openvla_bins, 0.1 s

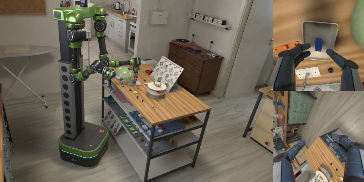R -141 -23 1663, 49 86 12, -80 39 46, 72, tips 0 -45 145, 12 44 147, -12 44 147. L -18 -141 2472, -8 90 44, -12 -44 89, 42, tips 0 30 145, 12 -29 147, -12 -29 146. Base. Camera 1093, 9 -88 -47

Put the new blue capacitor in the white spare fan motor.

128 128 128 128 128 128 147 128 128 128 128 128 128 128 128 128 128 128 128 128 128 128 84 128 128 128 128 128 128 128 128 128 128 128 128
